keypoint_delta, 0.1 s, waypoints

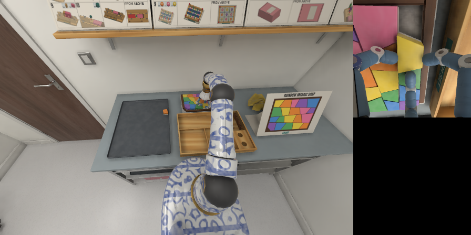R 218 697 654, 3 100 -5, -44 -3 -90, 33, tips 0 -32 133, 22 13 134, -15 6 129. Base. Camera 744, 0 79 61, 100 0 0

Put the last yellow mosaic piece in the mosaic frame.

R501500500492500487505501514t500501500i500499500m501500500 B500501500
